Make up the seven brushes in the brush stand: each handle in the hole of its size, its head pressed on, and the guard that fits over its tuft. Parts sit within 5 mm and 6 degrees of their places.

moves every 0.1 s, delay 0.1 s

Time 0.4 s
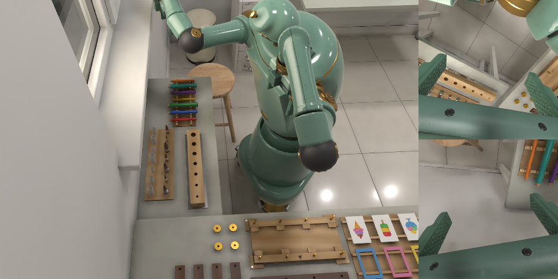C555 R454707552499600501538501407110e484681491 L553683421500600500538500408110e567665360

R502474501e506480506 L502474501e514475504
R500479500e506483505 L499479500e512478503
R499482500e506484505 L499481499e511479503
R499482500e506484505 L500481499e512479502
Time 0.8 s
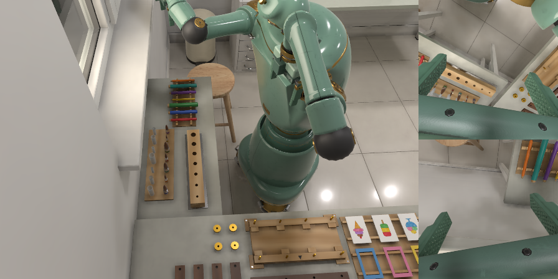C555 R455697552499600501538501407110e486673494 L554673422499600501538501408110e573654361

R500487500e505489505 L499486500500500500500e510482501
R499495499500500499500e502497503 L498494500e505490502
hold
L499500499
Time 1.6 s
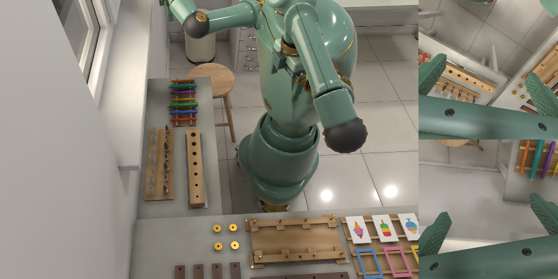C555 R454692552500600501538501407110e488668496 L553669421500600501538501408110e577647362

L496501497501494501500
L493502495502487502500
L489503492502480503500
L485505487503474503500e511508494
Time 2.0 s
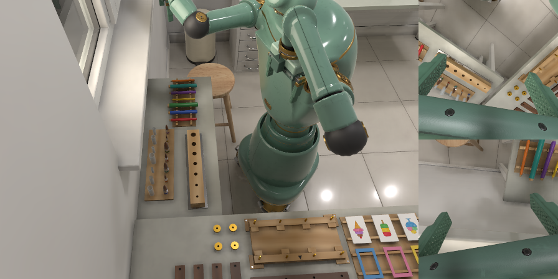C555 R454692552500600501538501407110e488668496 L551670419498600502551503414110e578649361

L482507483504469504500e516509493
L479508479505463505500e517512492
L478510474506458505500e519514492
L478513469507454504500e522517491
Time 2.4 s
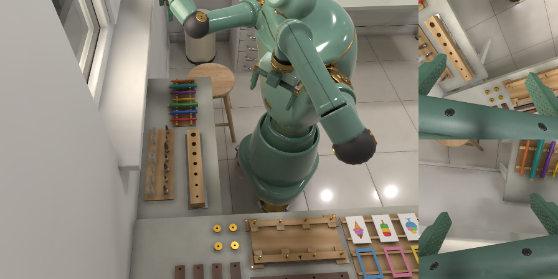C555 R454692552500600501538501407110e488668496 L542673411490599506586512450110e584653358

L479515464507451504500e522518492
L480518460508448504500e524519493
L483520457508447504500e526520494
L487523454508446504500e528519496
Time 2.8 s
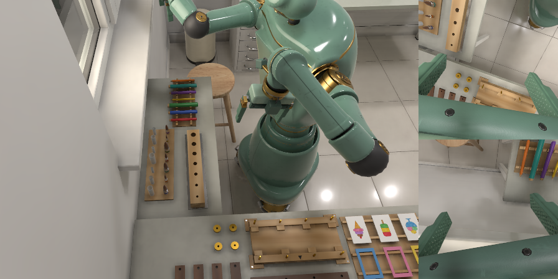C555 R454692552500600501538501407110e488668496 L533681395480598506595518525110e594661354

L491525453508447504500
L496525454508448504500
L501526455508451503500
L504526457507454503500
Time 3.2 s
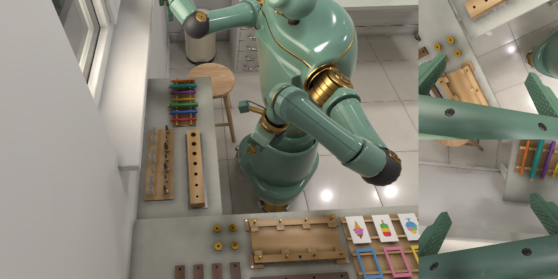C555 R454692552500600501538501407110e488668496 L530693373472596499540512591110e607672353

L506526461506458503500
L508524466506463503500
L510521471505468503500
L510518476503474502500
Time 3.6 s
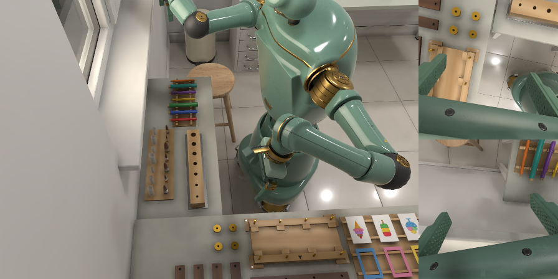C555 R454692552500600501538501407110e488668496 L533704358471595492484503599110e616678355

L508514482502480502500
L506509489502486501500
L503504494501493501500
L501502498500497500500
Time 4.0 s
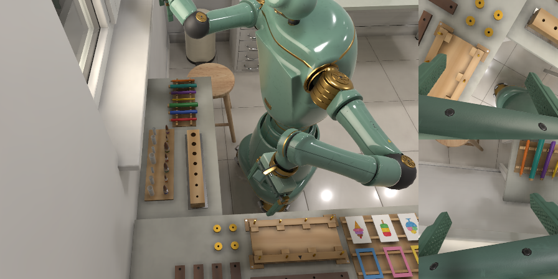C555 R454692552500600501538501407110e488668496 L536709352472595489463500593110e620679356

L501500500
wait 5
L501499501
hold
hold
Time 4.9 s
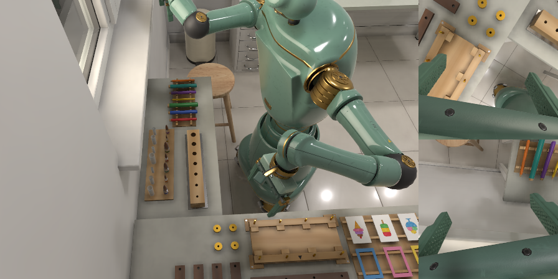C555 R454692552500600501538501407110e488668496 L536709352472595488461500592110e620680356

hold
B500504496
B501513485
B503526472
B504537460
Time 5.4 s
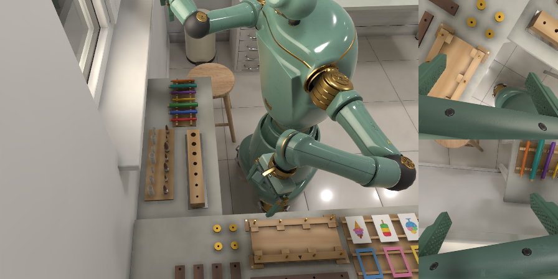C555 R456693553500600501536501407110e489668495 L534709351472595489463500593110e618680353

B505545451
B506549446
B506550445
B505548448
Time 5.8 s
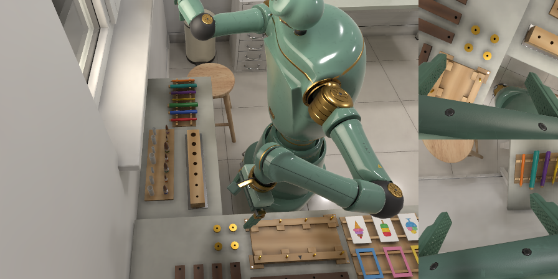C555 R472692554500600501521501402110e496668492 L516709342470595494479500598110e597679328

B504541456
B503531467
B502519480
hold
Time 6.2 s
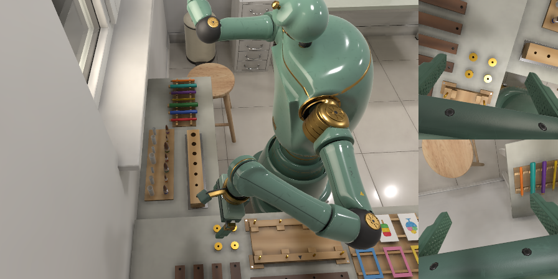C555 R484692552500600501509501400110e500668489 L502709337470595497491500600110e583679316

hold
hold
hold
hold
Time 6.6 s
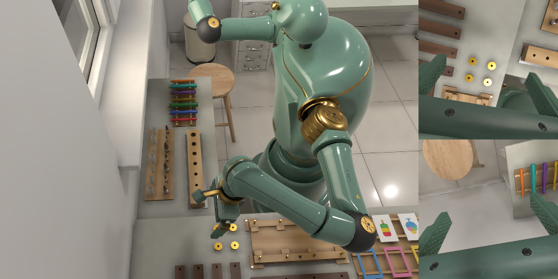C555 R484692553500600501508501400110e500668489 L502709338470595497491500600110e583679316

hold
hold
R511499501500500500460
R522499501500500500460
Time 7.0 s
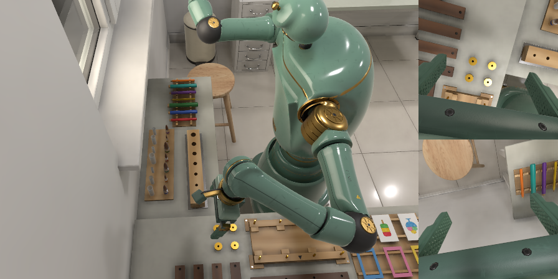C555 R484692553500600501508501400110e500668489 L502709338470595497491500600110e583680316

R532499502500500500460
R536500502500500500460
R530500502500500500465
R521500502
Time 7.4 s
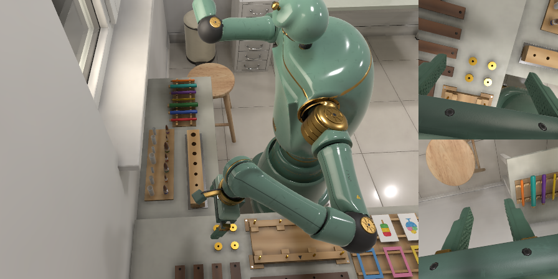C555 R497692553499600501508501400030e501666487 L502709338470595497491500600110e583679316

R512500501
hold
hold
hold
